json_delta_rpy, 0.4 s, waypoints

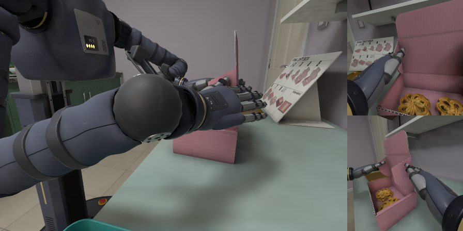R 493 -133 904, -5 79 -61, 81 39 44, 29, tips 57 104 74, 27 142 99, 4 153 102, -18 145 98, -40 124 85. L 514 55 897, 65 -40 -65, -76 -36 -54, 29, tips 56 -104 74, 26 -143 98, 5 -153 102, -18 -144 98, -40 -120 88. Base. Camera 496 -507 1011, -22 94 -27, 97 24 1

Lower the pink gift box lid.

{"right": {"position": {"x": -6.8, "y": -2.5, "z": -8.5}, "rotation": {"roll": -4.4, "pitch": -3.7, "yaw": -0.1}, "grip": 0.32, "thumb": {"thumb_x": -1.6, "thumb_y": -0.2, "thumb_z": 1.4}, "index": {"index_x": 1.1, "index_y": 3.0, "index_z": -7.4}, "middle": {"middle_x": 0.1, "middle_y": 0.1, "middle_z": -0.1}, "ring": {"ring_x": -0.2, "ring_y": -0.3, "ring_z": 0.3}, "little": {"little_x": -0.2, "little_y": 1.2, "little_z": -1.0}}, "left": {"position": {"x": -11.4, "y": 0.6, "z": -12.0}, "rotation": {"roll": 1.6, "pitch": 1.7, "yaw": 0.2}, "grip": 0.31, "thumb": {"thumb_x": -0.4, "thumb_y": -0.4, "thumb_z": 0.1}, "index": {"index_x": 3.5, "index_y": -1.7, "index_z": -4.2}, "ring": {"ring_x": 0.0, "ring_y": -0.1, "ring_z": -0.1}, "little": {"little_x": -0.6, "little_y": -2.4, "little_z": -3.2}}, "base": {"forward": 0.2, "left": 0.0, "turn_left": 0.0}}
